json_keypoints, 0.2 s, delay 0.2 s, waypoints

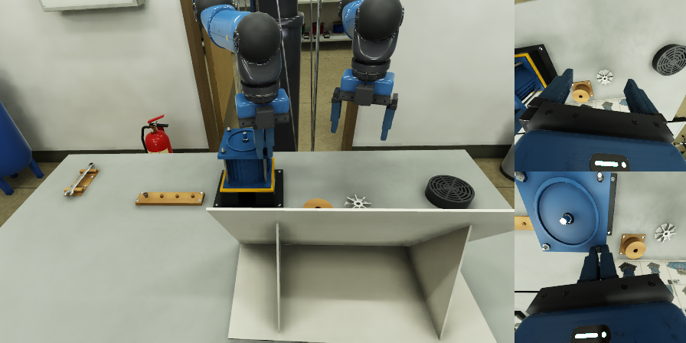R 524 -35 162, 0 0 -100, -18 98 0, 9. L 460 171 169, 0 0 -100, 34 94 0, 94. Camera 1042 -4 525, -78 -7 -63, -5 100 -6
{"right": {"points": [523.7, -35.3, 282.3, 526.3, -49.3, 162.3, 521.1, -20.8, 162.3]}, "left": {"points": [460.7, 170.6, 288.7, 479.7, 224.2, 168.7, 441.2, 116.9, 168.8]}}

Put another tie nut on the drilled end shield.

{"right": {"points": [521.2, -37.1, 282.4, 518.4, -50.1, 162.4, 524.1, -23.8, 162.4]}, "left": {"points": [458.6, 171.6, 288.9, 477.7, 225.1, 168.8, 439.6, 117.7, 169.0]}}
